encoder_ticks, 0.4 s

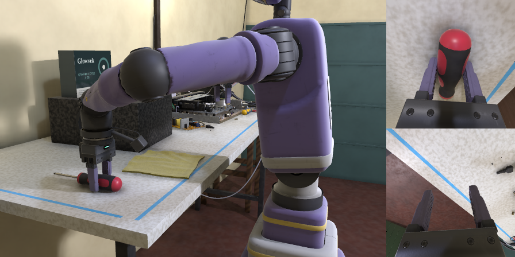R joints 98 88 -83 118 93 -95 -24, 300 -310 137, 0 0 -100, 82 -57 0, 50. L joints 89 56 -99 91 84 -73 36, 400 241 15, 0 0 -100, 0 100 0, 35. Torso joints 253. Camera -61 814 298, 38 -90 -22, -92 -39 0
3164,3044,1099,3395,3102,966,1774,50,3059,2680,921,3078,3004,1220,2460,35,253

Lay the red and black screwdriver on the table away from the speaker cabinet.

3164,3044,1099,3395,3102,966,1774,50,3059,2680,921,3079,3004,1220,2461,52,253
